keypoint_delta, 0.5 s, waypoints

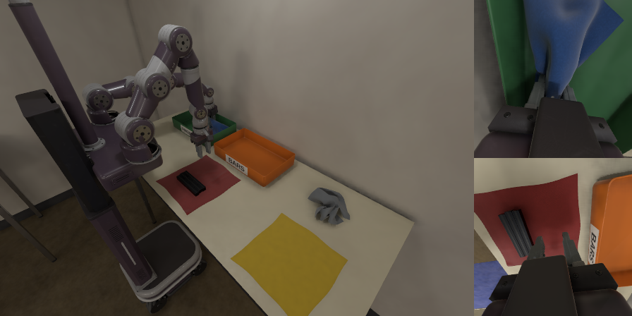R -174 644 856, -1 100 1, 72 0 69, 38. L -190 742 1305, 1 100 1, -73 1 -69, 31. Base. Camera 760, -2 62 78, 100 3 0

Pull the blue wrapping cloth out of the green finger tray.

R500500500500500500500500500 L500500500505500506493500494 B500500500
